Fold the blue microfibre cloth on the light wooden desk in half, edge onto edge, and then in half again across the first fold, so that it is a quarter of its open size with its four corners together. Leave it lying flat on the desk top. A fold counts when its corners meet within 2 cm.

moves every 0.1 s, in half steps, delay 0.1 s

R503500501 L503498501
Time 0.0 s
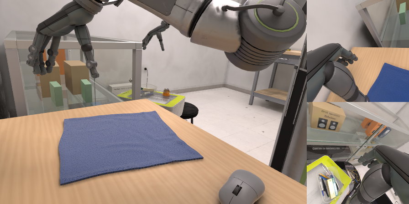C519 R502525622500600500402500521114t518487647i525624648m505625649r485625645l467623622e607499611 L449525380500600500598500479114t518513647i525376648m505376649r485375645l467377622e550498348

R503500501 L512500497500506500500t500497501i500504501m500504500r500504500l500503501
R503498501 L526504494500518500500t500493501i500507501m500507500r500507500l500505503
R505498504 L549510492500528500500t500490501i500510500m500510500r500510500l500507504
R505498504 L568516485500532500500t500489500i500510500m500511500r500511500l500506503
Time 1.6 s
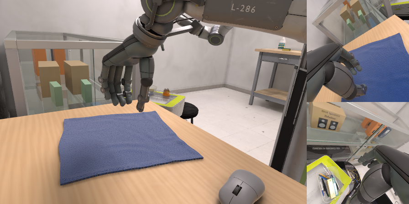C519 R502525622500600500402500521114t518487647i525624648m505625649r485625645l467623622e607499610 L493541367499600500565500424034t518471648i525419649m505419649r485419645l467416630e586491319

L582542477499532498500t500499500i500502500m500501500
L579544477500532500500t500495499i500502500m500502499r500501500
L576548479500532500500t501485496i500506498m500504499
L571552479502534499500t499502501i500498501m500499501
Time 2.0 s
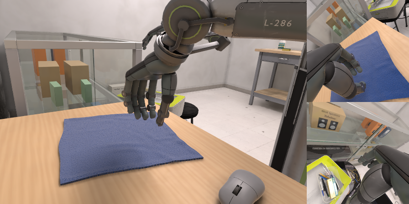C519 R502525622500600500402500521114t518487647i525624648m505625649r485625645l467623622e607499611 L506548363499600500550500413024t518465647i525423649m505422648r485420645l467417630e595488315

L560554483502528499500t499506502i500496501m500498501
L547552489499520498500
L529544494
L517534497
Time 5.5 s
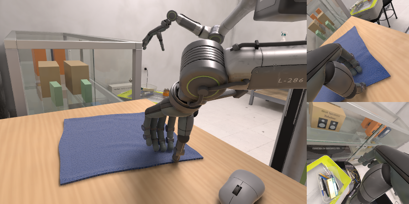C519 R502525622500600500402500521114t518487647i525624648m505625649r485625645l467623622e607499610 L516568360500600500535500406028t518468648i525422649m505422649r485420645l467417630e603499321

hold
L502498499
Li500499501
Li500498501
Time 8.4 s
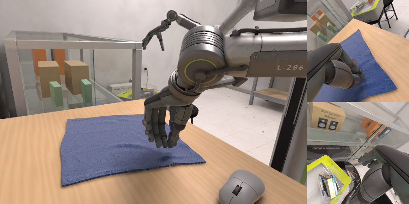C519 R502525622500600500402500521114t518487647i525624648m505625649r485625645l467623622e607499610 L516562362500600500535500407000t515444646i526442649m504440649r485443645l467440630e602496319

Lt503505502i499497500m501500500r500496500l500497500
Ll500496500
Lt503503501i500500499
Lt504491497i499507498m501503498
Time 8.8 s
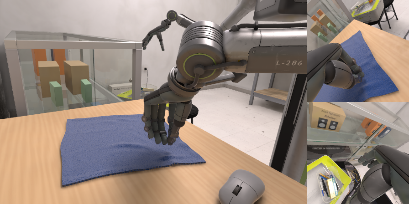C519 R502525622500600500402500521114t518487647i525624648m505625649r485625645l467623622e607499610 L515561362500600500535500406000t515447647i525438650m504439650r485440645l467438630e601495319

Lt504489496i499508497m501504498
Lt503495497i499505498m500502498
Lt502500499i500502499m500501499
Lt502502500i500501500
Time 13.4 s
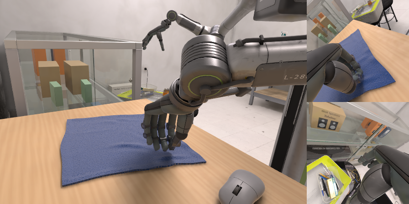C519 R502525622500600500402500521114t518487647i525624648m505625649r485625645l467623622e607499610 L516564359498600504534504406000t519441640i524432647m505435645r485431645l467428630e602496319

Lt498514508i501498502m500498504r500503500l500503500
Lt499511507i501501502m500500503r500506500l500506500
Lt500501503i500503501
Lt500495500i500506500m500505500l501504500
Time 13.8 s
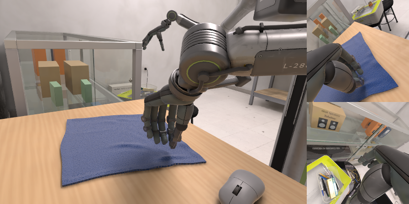C519 R502525622500600500402500521114t518487647i525624648m505625649r485625645l467623622e607499610 L515561360498600504534504406004t518454648i525431650m505434649r485436645l466434630e602494318

L503498501t500503500i500500499m500497500r500494500l500494500
L503502498t500508500i500495500m500492500r500491499l502493499
L503506494t500512500i500491500m500488500r500488500l500491500
L505508492t500512500i500489500m500489500r500488500l500488500
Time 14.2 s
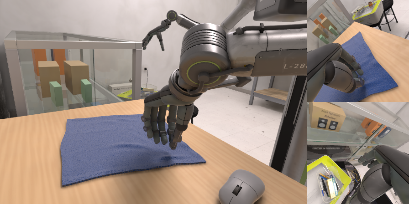C519 R502525622500600500402500521114t518487647i525624648m505625649r485625645l467623622e607499610 L516561360498600504534504406009t518457648i525430649m505431649r485431644l468430630e602494318

L506508490t500509500i500492500m500492500r500490500l500490500
L507508491l500492500
L505510492
L504510495
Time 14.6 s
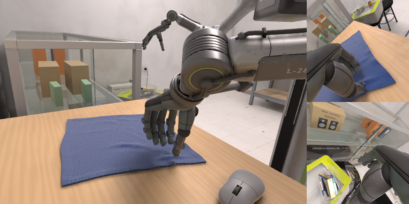C519 R502525622500600500402500521114t518487647i525624648m505625649r485625645l467623622e607499610 L516563358498600504534504406029t518468648i525421649m505421649r485420644l468419630e602494318

L502512496
L503512498
L502512499
L503510501
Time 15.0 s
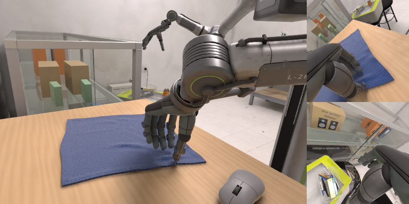C519 R502525622500600500402500521114t518487647i525624648m505625649r485625645l467623622e607499610 L516566357499600504534504406030t518468648i525421649m505421649r485419644l467418630e603495319

L501508502
L503508501
L501508502
L503508501
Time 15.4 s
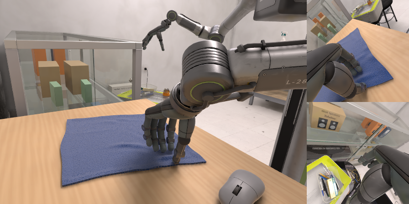C519 R502525622500600500402500521114t518487647i525624648m505625649r485625645l467623622e607499610 L516567357499600504534504406030t518468648i525421649m505421649r485419644l467418630e603496320

L501506502
L501498502
hold
Lt501500499
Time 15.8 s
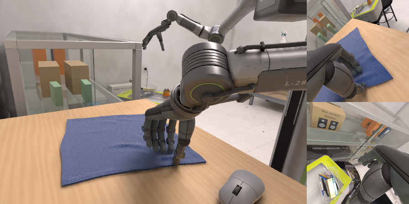C519 R502525622500600500402500521114t518487647i525624648m505625649r485625645l467623622e607499610 L516568358499600503534504406030t517468648i525421649m505421649r485419644l467418630e602497320

L503498501
L503498501
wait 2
L503500501
L503502501
Lt500500501
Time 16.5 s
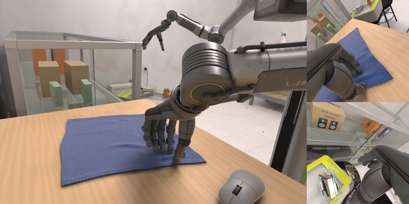C519 R502525622500600500402500521114t518487647i525624648m505625649r485625645l467623622e607499610 L516568357498600504534504406030t518468647i525421649m505421649r485419644l467418630e603497320

L501504502
hold
Li500501500m500501500l500501500
Lt500497500i500503500m500503500r500503500l500503500
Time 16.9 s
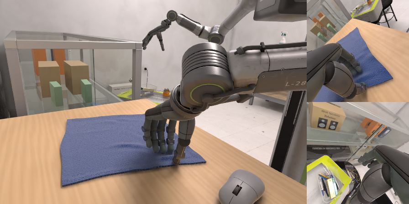C519 R502525622500600500402500521114t518487647i525624648m505625649r485625645l467623622e607499610 L516568358498600503534504406029t518468648i525421649m505421649r485419644l467418630e602497320

L503502501t501490498i500506499m500503499r500507500l500507500
Lt502476493i499513496m500506498r500507500
Lt503466487i499518494m500509497r500506500l500505500
Lt503472488i499515494m500509497
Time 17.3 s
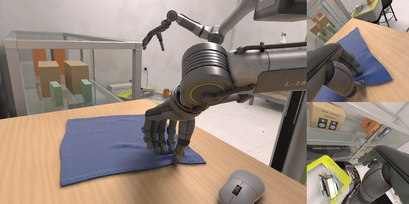C519 R502526622500600500402500521114t518487647i525624648m505625649r485625645l467623622e607499610 L516568357499600503534504406014t519458646i525427648m505424648r485425644l467424630e603497320

L501500502i500513496m500507498r500503500l500502500
L501502502r500503500l500503500
Lt502482492
L503504501t501485494i499512496m500504499r500503500l500503500
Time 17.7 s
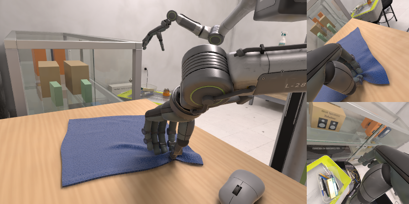C519 R502525622500600500402500521114t518487647i525624648m505625649r485625645l467623622e607499610 L516569358498600504534504406001t520449643i525430647m505430647r485430644l467427630e603497320

Lt500489497i499509498m500503500
Lt500495499i500507499m500502501r500502500l500502500
Lt500497500i500506499m500501500r500502500l500502500
Lt501485494i500512496m501505498r500502500l500502500
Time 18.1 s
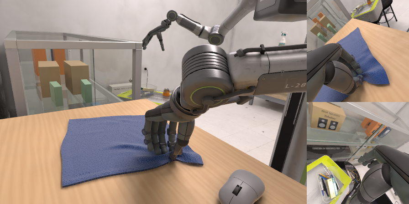C519 R502525622500600500402500521114t518487647i525624648m505625649r485625645l467623622e607499610 L516568358498600504534504406001t519450645i525431648m505431648r485433644l467430630e602497320

L503504501t503474488i499518493m501508497r500502500l500502500
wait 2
Lt502474487i499519493m500508497r500501500l501501500
hold
L503502501t502473487r500502500l500502500
Li498520492m500508496
hold
Lm500509497r500501500l500501500
Li499521492
Lt503472487
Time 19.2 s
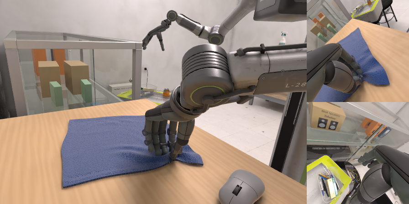C519 R502525622500600500402500521114t518487647i525624648m505625649r485625645l467623622e607499610 L516568358498600504533504406000t519449645i524431649m505434648r485437645l467435630e602497320

Lt503472486r500501500
Lt503471486i500522491m501509496l500501500
L501500502r500502500
L502490503
L501478506497500499500
L499460514494502497500t501470485
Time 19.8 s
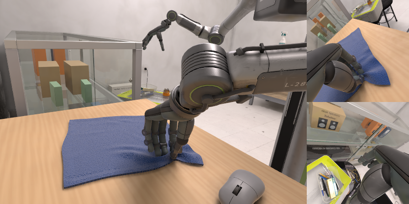C519 R502526622500600500402500521114t518487647i525624648m505625649r485625645l467623622e607499610 L516568358498600504534504406000t521449646i528432650m505435648r485439645l467436630e602497320

L497454518491502496500l500501500
L496464516
hold
Lm500509496
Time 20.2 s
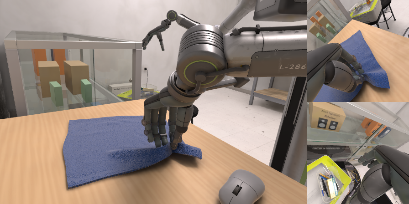C519 R502525622500600500402500521114t518487647i525624648m505625649r485625645l467623622e607499610 L516562360500600500533500406000t522449646i528432650m505435648r485439645l467437630e601495318

hold
hold
hold
hold
L499466514
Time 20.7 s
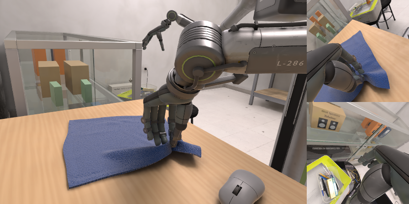C519 R502525622500600500402500521114t518487647i525624648m505625649r485625645l467623622e607499610 L515561360500600500533500406000t522449646i528432650m504436648r485439645l467437630e601494318

L496438528
L490418543
L488422554
L484434563
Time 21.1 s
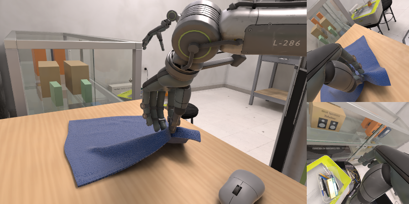C519 R502525622500600500402500521114t518487647i525624648m505625649r485625645l467623622e607499610 L514552364500600499533499406000t522449646i528432650m504436648r485439645l467437630e599491316

L482446571
L479462578
L478476580
L478492580
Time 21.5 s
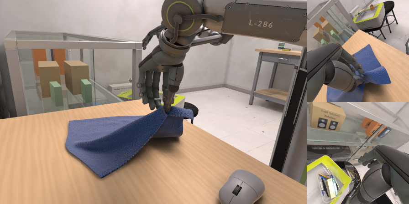C519 R502525622500600500402500521114t518487647i525624648m505625649r485625645l467623622e607499610 L511544376500600499533499406000t522449646i528432650m504437648r485439645l467437630e593493318

L480504579501500502500
L480516577
L481526574
L480534572
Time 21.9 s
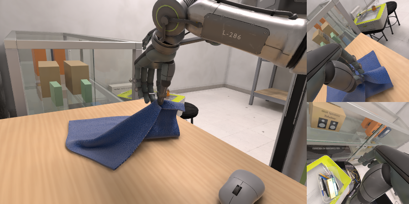C519 R502525622500600500402500521114t518487647i525624648m505625649r485625645l467623622e607499610 L507545389500600500533500406000t522449646i528432650m504437648r485439645l467437630e588503329

L481542569
L484548563
L485552558
L487552549
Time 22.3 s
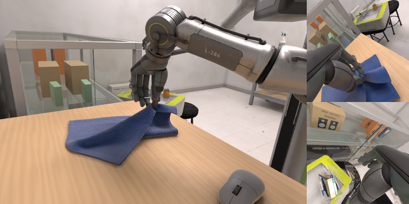C519 R502526622500600500402500521114t518487647i525624648m505625649r485625645l467623622e607499610 L503552400500600500533500406000t522449646i528432650m504437648r485439645l467437630e584515343

L489548541
L494542529
L496536521
L498524513t499481491i496515494m501502498r500496501l500496500
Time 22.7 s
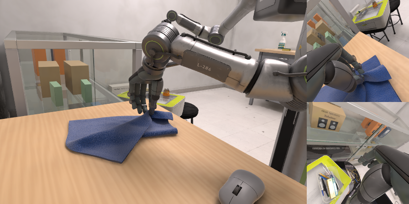C519 R502525622500600500402500521114t518487647i525624648m505625649r485625645l467623622e607499610 L501561407500600500533500406000t522449646i528432650m504437648r485439645l467437630e584521354

Lt497502499i497501498m501492500r500487501l500491500
Lt497517502i498491499m501485501r500482500l500483500
Lt498520502i499489499m500486501
Lt499519502l501491500
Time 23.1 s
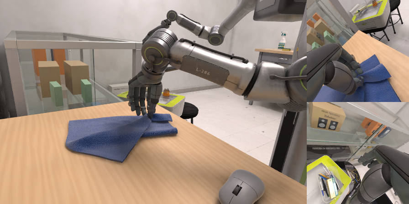C519 R502525622500600500402500521114t518487647i525624648m505625649r485625645l467623622e607499610 L501563408500600500533500406013t519457647i525427648m505426648r485425645l467424630e584523357

Lt499507501i500496501l501496500
Lm500500501
Lt500498500m500501500l500499500
Li500501500
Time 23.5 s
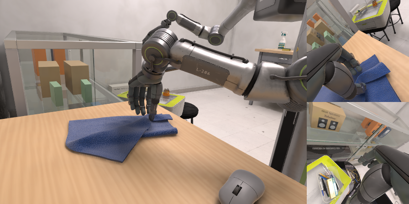C519 R502525622500600500402500521114t518487647i525624648m505625649r485625645l467623622e607499610 L501563408500600500533500406031t518469648i525420649m505420649r485421645l468418630e584523357

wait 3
L503496501
L503492501
L503482501
L501470502
L501450502
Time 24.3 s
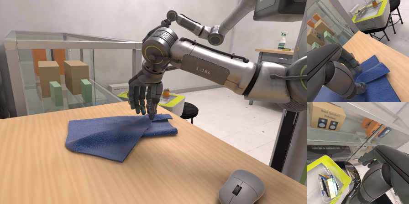C519 R502525622500600500402500521114t518487647i525624648m505625649r485625645l467623622e607499610 L501562408500600500533500406029t518468648i525421649m505421649r485421645l467418630e584523356

L501438502
L503448501
hold
hold
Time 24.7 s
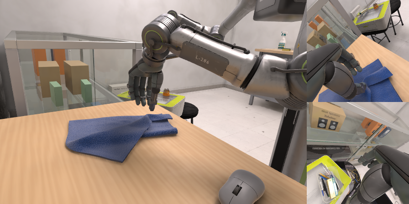C519 R502525622500600500402500521114t518487647i525624648m505625649r485625645l467623622e607499610 L501554408499600500533500406029t518468648i525421649m505421649r485421645l467418630e582520353

hold
hold
L496496486500486500500
L489494469500470500500
L480492447500460500500
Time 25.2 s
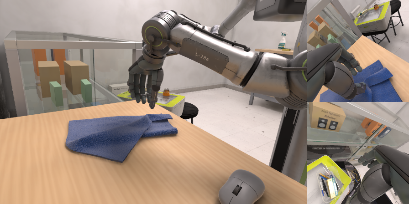C519 R502526622500600500402500521114t518487647i525624648m505625649r485625645l467623622e607499610 L501553408500600500534500406029t518468648i525421649m505421649r485421645l467418630e581519352

L475494431500456500500
L472494421500456500500
L470496418500456500500
L470496418498456501500
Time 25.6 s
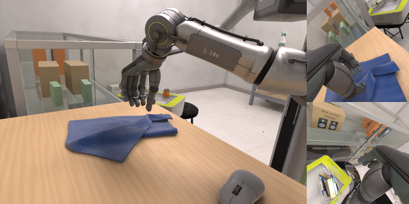C519 R502525622500600500402500521114t518487647i525624648m505625649r485625645l467623622e607499610 L497552397501600500556500417029t518468648i525421649m505421649r485421645l467418630e584515343

L470496418498456501500
L470500418498456501500
L469504416498456501500
L470508418498456501500
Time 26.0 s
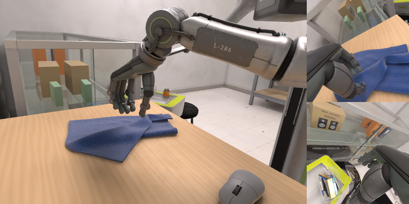C519 R502525622500600500402500521114t518487647i525624648m505625649r485625645l467623622e607499611 L491552383501600500575499434029t518468648i525421649m505421649r485421645l467418630e587508335

L471514420498456501500
L473524423499456503500
L474532429499458503500
L481540444498462501500
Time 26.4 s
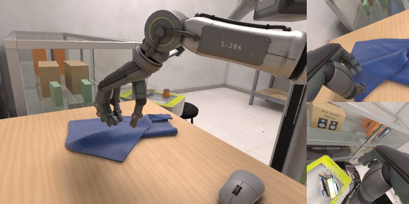C519 R502525622500600500402500521114t518487647i525624648m505625649r485625645l467623622e607499610 L486554369501600500590499456029t518468648i525421649m505421649r485421645l467418630e588505330

L488542463498468501500
L493538481498478501500
L498528492
L501516497
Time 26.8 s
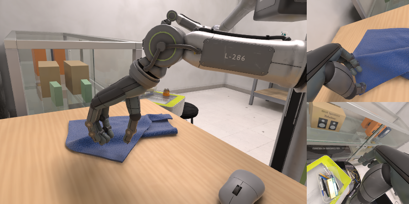C519 R502525622500600500402500521114t518487647i525624648m505625649r485625645l467623622e607499610 L483561361501600500597499474029t518468648i525421649m505421649r485421645l467418630e589506332

L503506501
hold
hold
hold
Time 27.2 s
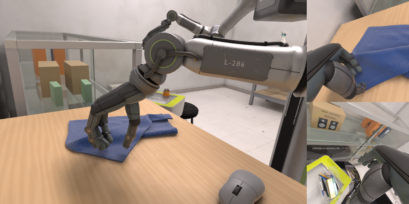C519 R502525622500600500402500521114t518487647i525624648m505625649r485625645l467623622e607499610 L483564360500600500597500476029t518468648i525421649m505421649r485421645l467418630e590508333

L501500502t500501500i500499500m500499500r500499500l500499500
L502506503502504503500
L502510503501506506500
L504514502501506506500
L504512502501504506500
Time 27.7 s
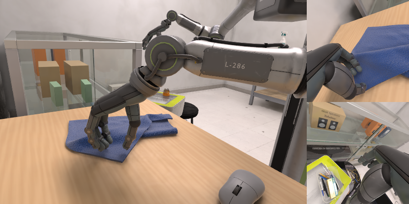C519 R502526622500600500402500521114t518487647i525624648m505625649r485625645l467623622e607499610 L482565361499600500597501474030t518469648i525420649m505420649r485420645l467417630e590508333

L504510502
L504506502
L501506502
L501504502
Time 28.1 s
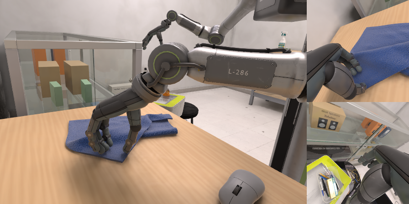C519 R502525622500600500402500521114t518487647i525624648m505625649r485625645l467623622e607499610 L483567361496600501596504473031t518469648i525420649m505420649r485420645l467417630e592509334

L501504502
L503504501
L503506501
L503506501
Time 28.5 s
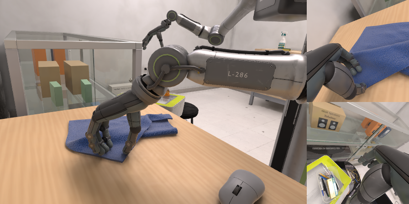C519 R502525622500600500402500521114t518487647i525624648m505625649r485625645l467623622e607499610 L482568361496600501596504473031t518469648i525420649m505420649r485420645l467417630e592510334

L503506501t500499500
hold
Li500501500
L502504499t500497500i500504500m500503500r500504500l500504500
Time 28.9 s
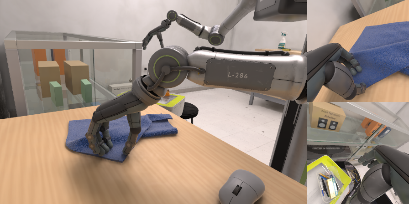C519 R502525622500600500402500521114t518487647i525624648m505625649r485625645l467623622e607499610 L482568361496600501596504473030t517468648i525420649m505420649r485420645l467417630e591510335

Lt501494499i500504499m500502500r500506500l500506500
Lt502480495i499511497m500505498l500506500
L503502501t504467489i499517495m500508497r500504500l500504500
Lt504469488i499516495m500509497
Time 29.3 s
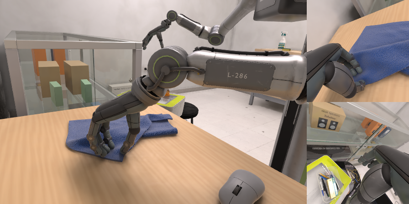C519 R502526622500600500402500521114t518487647i525624648m505625649r485625645l467623622e607499610 L482568361496600501596504473012t519456645i525428648m505424648r485425645l467423630e591510335

Lt502480491i500512496m500507498r500503500l500503500
L503500501t502481491i500514495m501506499r500504500l500504500
L501502502r500504500
Lt502485494i499513496r500503500l500503500
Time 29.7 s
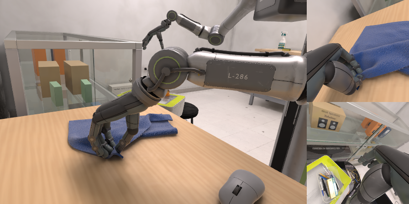C519 R502525622500600500402500521114t518487647i525624648m505625649r485625645l467623622e607499610 L482569361496600501596504473000t520448643i525430648m505431646r485429645l467427630e592510335

L501504502t501489496i499511497m500503500r500502500l500502500
Lt500493498i499509498m500501500r500502500l500502500
Lt500498500i500507499m500501501r500502500l500502500
L503502501t501488496i499512497m500503500r500502500
L503504501t502477490i499517494m500506498r500502500l500502500
Lt503475488i499518493m500507497r500502500
L503504501t503474487i499519492m500507497r500502500l501502500
Lm500507497
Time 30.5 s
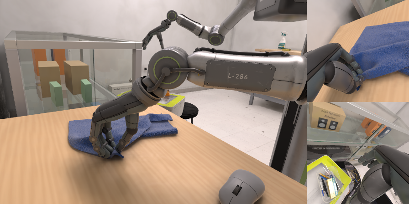C519 R502525622500600500402500521114t518487647i525624648m505625649r485625645l467623622e607499610 L482568361496600501596504473000t520449645i525431649m505433647r485435645l467432630e592510335

Li499520492m500507497r500502500l500502500
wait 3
Lt502474488m501506498
L504502502
L502494503t502474487
L500482504t502473487i497522492m500507497r500501500l500501500
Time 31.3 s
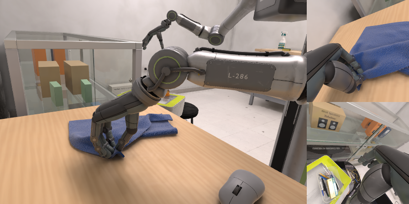C519 R502525622500600500402500521114t518487647i525624648m505625649r485625645l467623622e607499610 L482568361496600501596504473000t521448645i526430649m505435648r485437645l467434630e592510335

L497466511
L493452516500502500500
L488440523500514500500t503472486i500523491m501508497r500502500l501502500
L483434526499528498500
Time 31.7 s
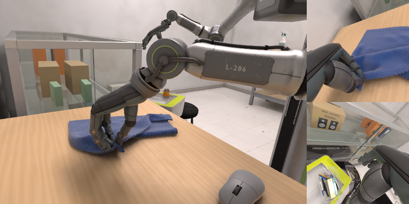C519 R502525622500600500402500521114t518487647i525624648m505625649r485625645l467623622e607499611 L481563362496600501596504472000t519448645i523430650m504436647r485438645l467435630e591509333

L474434534499540498500
L467436543499544498500t502471486
L459444552499546498500
L455452557499546498500i497524491m501507497
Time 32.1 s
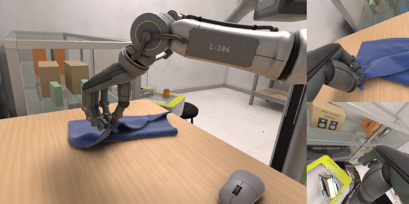C519 R502525622500600500402500521114t518487647i525624648m505625649r485625645l467623622e607499610 L477553368497600501588503452000t521448646i527431650m505437648r485439645l468437630e583504332

L448464558499548498500t501471485i497524490m501508496r500501500l500501500
L446476558499548498500i496525490
L441492558499546498500
L438506555499546498500t501470485l500501500
